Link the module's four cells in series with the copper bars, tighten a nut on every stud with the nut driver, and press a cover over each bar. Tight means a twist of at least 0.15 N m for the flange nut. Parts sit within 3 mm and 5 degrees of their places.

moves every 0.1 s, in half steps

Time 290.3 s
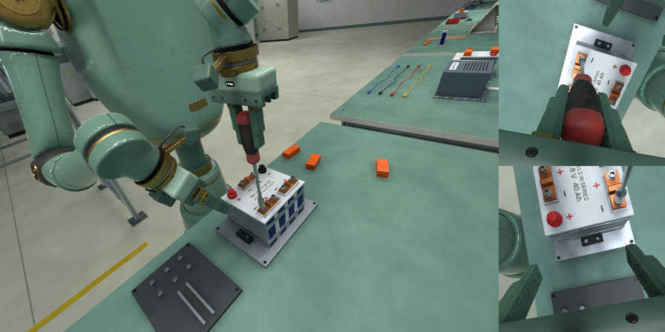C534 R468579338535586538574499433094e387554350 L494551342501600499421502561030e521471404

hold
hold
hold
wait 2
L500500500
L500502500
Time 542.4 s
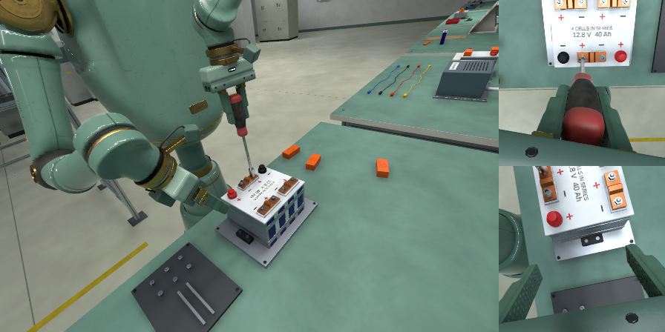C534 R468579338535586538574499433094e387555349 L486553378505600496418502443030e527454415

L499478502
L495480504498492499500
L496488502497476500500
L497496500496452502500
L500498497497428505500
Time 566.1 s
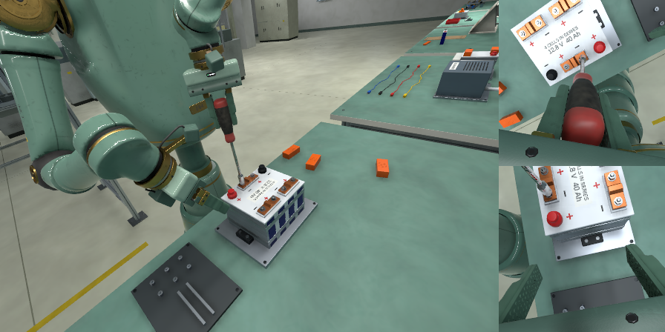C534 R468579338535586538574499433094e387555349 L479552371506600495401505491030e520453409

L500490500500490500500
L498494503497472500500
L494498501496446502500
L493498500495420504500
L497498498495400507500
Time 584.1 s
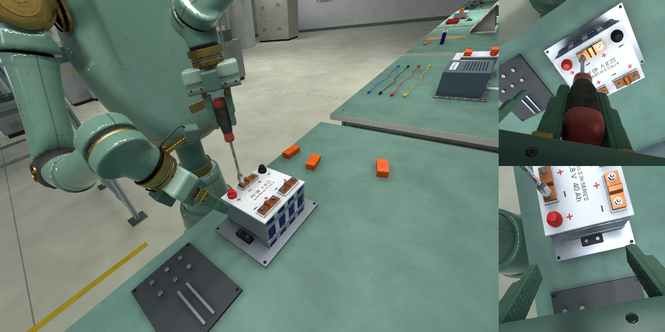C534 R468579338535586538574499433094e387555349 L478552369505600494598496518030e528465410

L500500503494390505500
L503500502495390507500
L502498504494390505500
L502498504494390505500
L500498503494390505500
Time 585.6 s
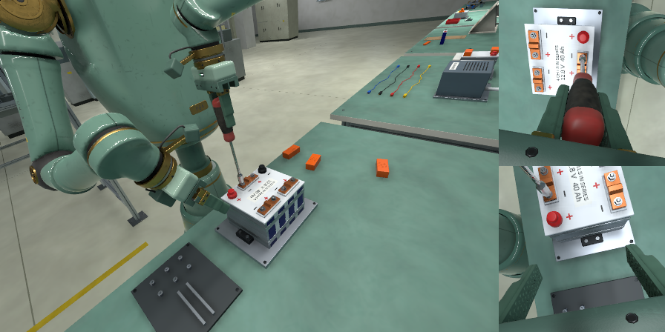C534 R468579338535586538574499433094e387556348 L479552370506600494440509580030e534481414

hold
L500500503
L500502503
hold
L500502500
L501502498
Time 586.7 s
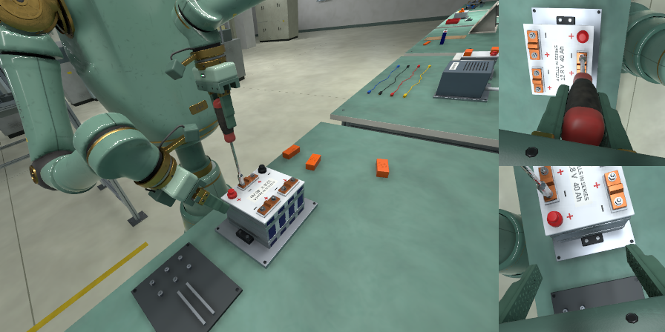C534 R468579338535586538574499433094e387556348 L480552370505600495442507581030e534482414

L502502497501534496500
L502502497501544496500
L501502498501556496500
L500500497502568494500
L502502497503586495500
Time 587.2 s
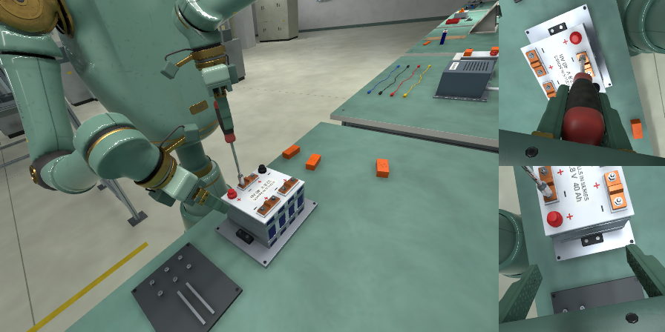C534 R468579338535586538574499433094e387556348 L480552369505600494482507598030e533478413

L500502497505602493500
L500502497505612493500
L494502501504616491500
L496502499506614492500
L496500499506616492500
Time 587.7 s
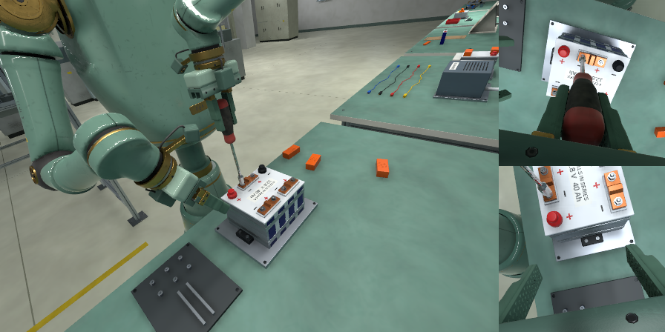C534 R468579338535586538574499433094e387556348 L479553369505600494572500570030e530471411

L500500500506616495500
L499502502505616493500
L494502501506614492500
L496502499506610492500
L497502500505584493500
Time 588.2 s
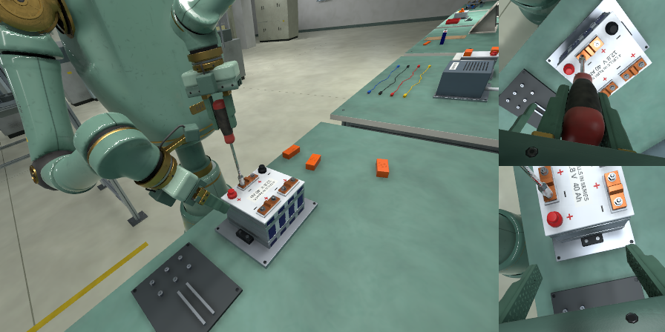C534 R468579338535586538574499433094e387555348 L478553369505600495597494475030e526464410

L499502502502558497500
L502502501501544498500
L500498500500498500500
hold
hold
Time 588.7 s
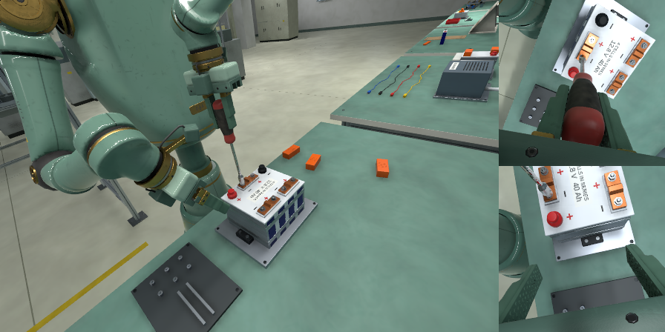C534 R468579338535586538574499433094e387556348 L478553369505600495589493455030e526463410

hold
hold
hold
L502500501500506500500
L498504499501514498500
L500504500501518498500
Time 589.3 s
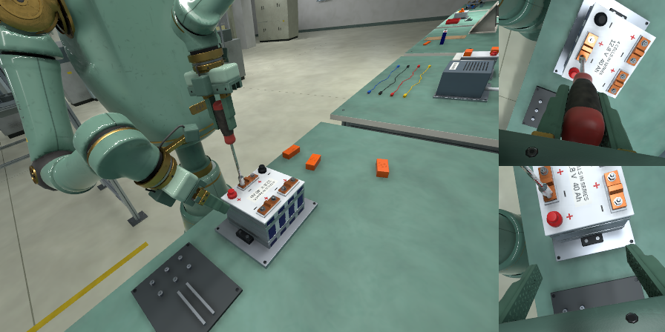C534 R468579338535586538574499433094e387555348 L478553369505600495586493450030e526463410

L500504500501518498500
L502504501500520500500
L500504500501522498500
L500498500500496500500
hold
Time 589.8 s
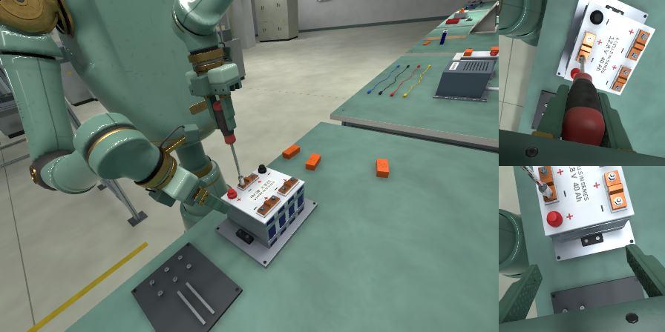C534 R468579338535586538574499433094e387556348 L478553369505600495581494442030e525463409

hold
hold
hold
R501490498500500500503e500488503 L500494500500494500500
R501478496500500500496 L498490499500490500500
R502466494501500498500 L500486500500492500500
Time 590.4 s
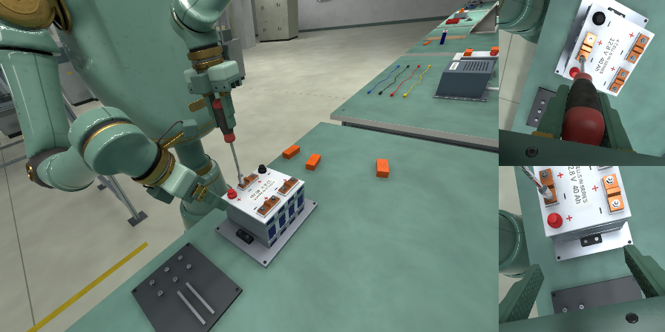C534 R468576337535586538574499433090e387553348 L478552369505600496586494449030e525462409

R503460495501500498497 L499486502498494499500
R505454493501498498500 L507484500498492503500
R505454493503498500500e505482465 L511486498498486506500
R505454493504500498500 L519482494498476510500
R505452493502500497495 L523478492496470512500
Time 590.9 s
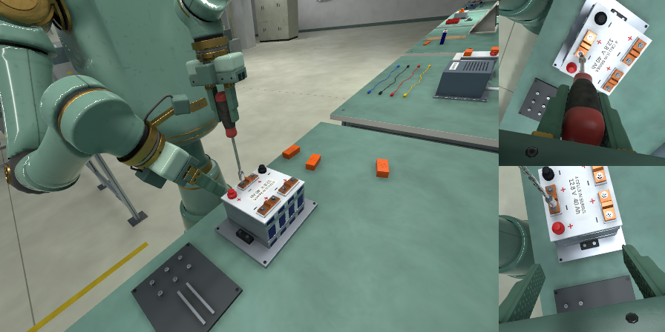C534 R469565335536584539574500433082e388549339 L481548368500600494592497461030e529461413

R503454492 L525478493495468514500
R503456492503498500500 L526478491495468514500
R503456492 L527478490495468514500
R503454492501500498495e506478467 L527476490495466514500
R503454492502500497500 L526478491495466514500
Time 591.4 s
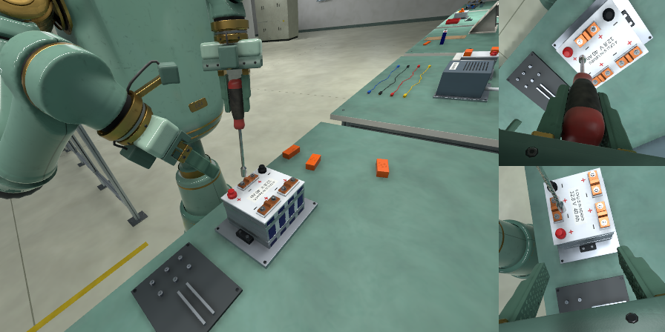C534 R470554333537584540574500433077e388543329 L487543366491599489599507487030e537463422

R504454491 L525482488497468515500
R504454491 L520484489497470518500
R504454491503498500495e509474470 L515488489498472520500
R505454493504498498500 L510492492497472522500
R506456495 L509496494497474525500
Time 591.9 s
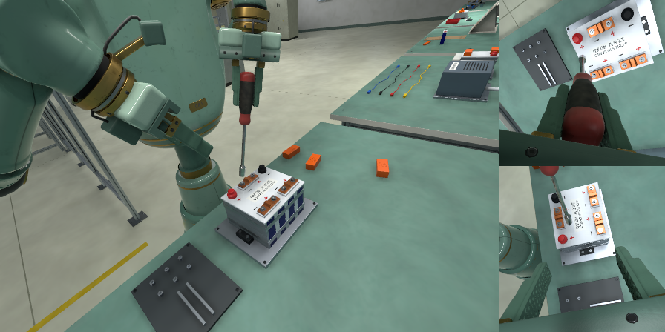C534 R471541331538582543575500434072e390536321 L492539363477595481595526516030e543467430

R508460499501500498500 L505496493497474525500
R512464504501500498494 L505496493497474525500
R519472511 L506496492497474525500
R525480517501500498496 L505496493497474525500
R531486522e536502501 L506496492497474525500
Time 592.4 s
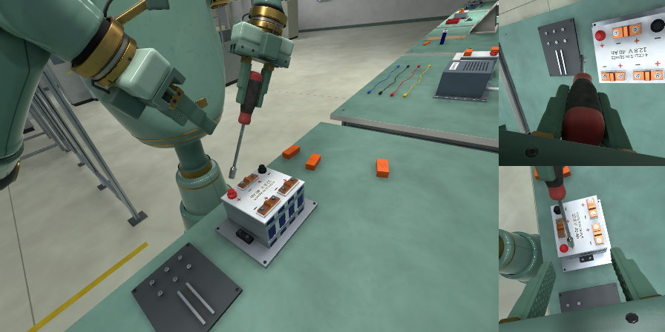C534 R476534333539581543575500434062e395531316 L494539361462588471581547536030e548476438

R533490526500500500496 L507494490499474526500
R536492528 L507494490499474526500
R536490528500500500497 L506496492497474525500
R536488528 L504496491497474525500
R535490527501500498496e542502510 L506496492497474525500
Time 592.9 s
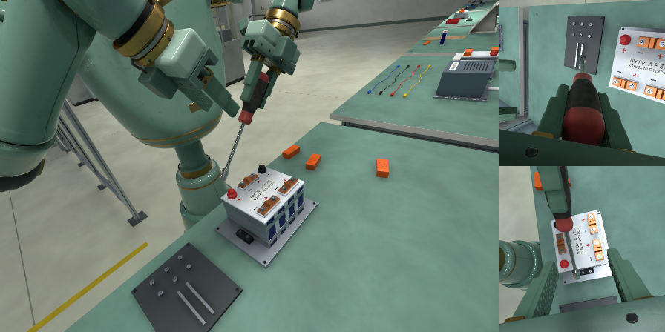C534 R485531340538582543575500434051e405530316 L496538358451577460557564551030e551485445

R536490525 L505492489498474523500
R534490524 L506494492498474523500
R526492518 L508494489499474526500
R515494513 L510494490499474526500
R507496507 L509492491497474525500
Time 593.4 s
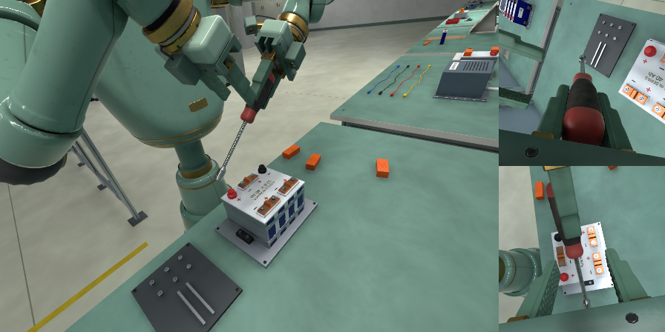C534 R492530345539581544575500434051e414530318 L498536355446565446528574561030e551492451

R502498504500500500503 L506494492497476522500
L505496493497482518500
L505498496498488513500
R498500499500500500496 L501498498500494507500
hold
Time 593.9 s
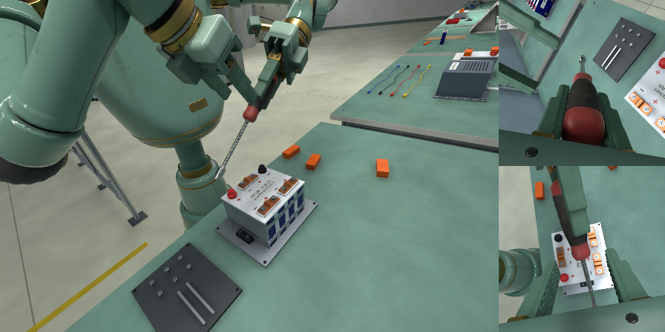C534 R492530345538581544575500434050e414530318 L499536354446557439512578562030e551496456

hold
L500498500
hold
hold
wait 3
R499500502 L499500502499500502500
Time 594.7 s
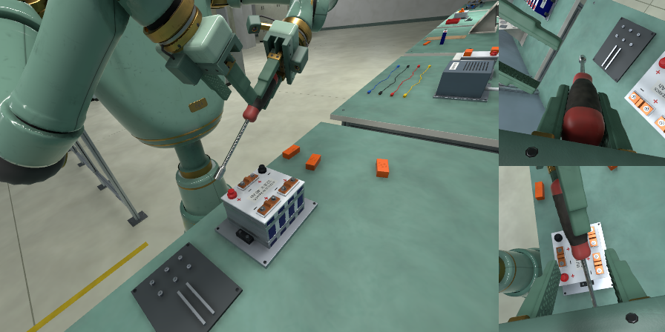C534 R492530345538581544575500434050e414530318 L499536354446557439512577562030e551496456

hold
hold
hold
R501504506500500500503
R504510508500500500497
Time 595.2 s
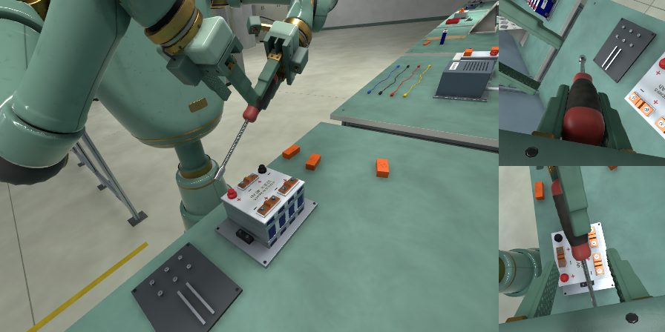C534 R492530345538581544575500434050e414530318 L499536354445557439511578562030e551497456

R508518513
R510522514500502500500e508522523
R510524514
R510526514500502500496
R510526514
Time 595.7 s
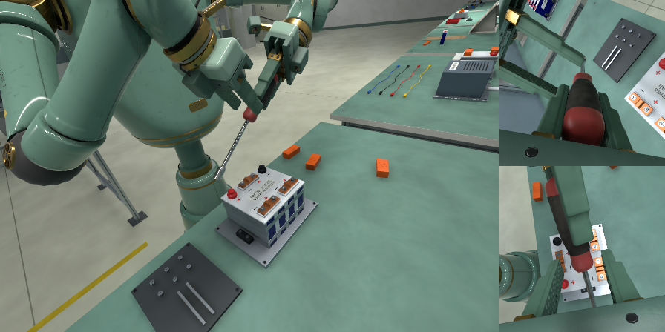C534 R495537349539581544574500433043e415535324 L499536354445557439511578562030e551497456

R510524514
R509518511
R504514508
R501506506
R499500502500500500503
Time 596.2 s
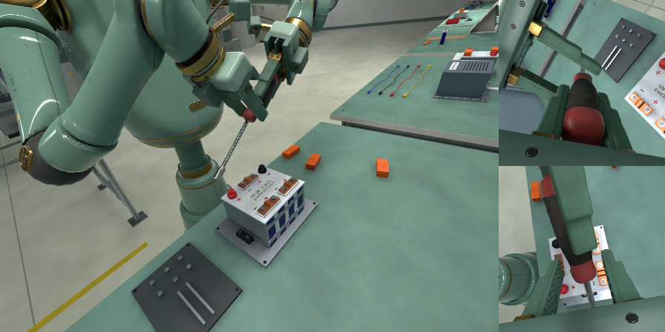C534 R497540351539581544574500433043e416538327 L499536354445557439511578562030e551497456

R500498500
hold
hold
R500500500500500500503
R499500502500500500496
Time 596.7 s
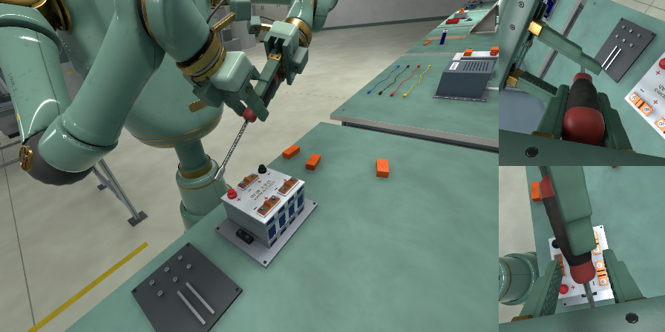C534 R497541351538581544574501433042e416538327 L499536354445557439511578562030e551497456

hold
hold
R498498499
hold
R500498500500502500497
hold
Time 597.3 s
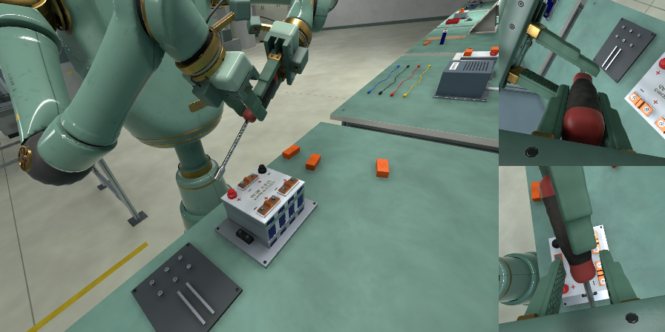C534 R497540351539581543574501433039e416538327 L499536354445557439511578562030e551497456

R499500502500500500497
hold
R500500500500500500497
hold
R499498502500500500497
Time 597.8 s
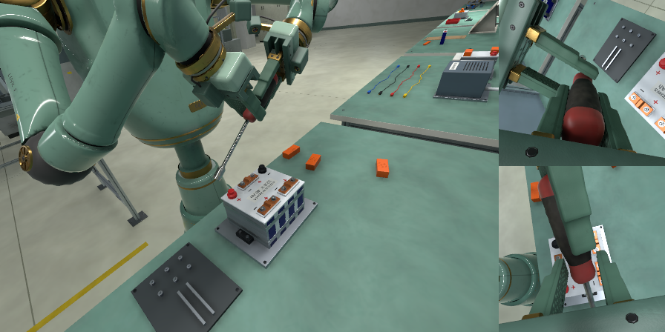C534 R497541351539581543574501433033e416538327 L499536354445557439511578562030e551497456

hold
R499498502500500500497
R500500500
R500500500500500500497
hold
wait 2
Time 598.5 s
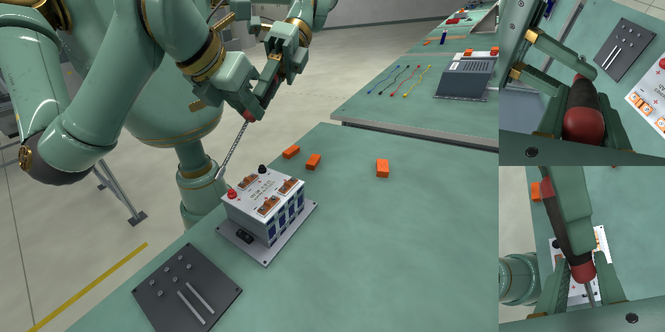C534 R497540351539581544574501433028e416538327 L500536354446557439511578562030e551497456

R500500500500500500490
R500500500500500500490
R500498500500500500490
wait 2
R499500502
L499498502500500500521
hold
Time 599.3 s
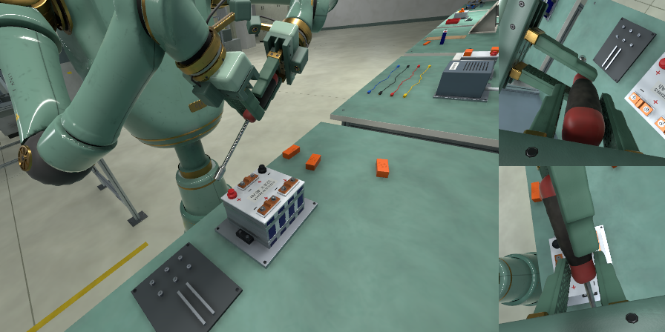C534 R497541351539581544574501433027e416538327 L500536354446557438511578562050e551497456

hold
L499500502
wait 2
L500498503
L508490510
L518478523
